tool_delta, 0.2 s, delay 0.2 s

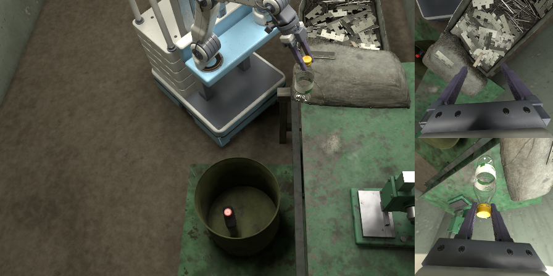R 173 997 823, 38 87 -32, 64 0 77, 31. L 427 1011 1221, 0 100 0, 76 0 65, 80. Camera 1995, -14 86 49, 99 16 0

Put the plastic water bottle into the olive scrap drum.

R525398512511500519494
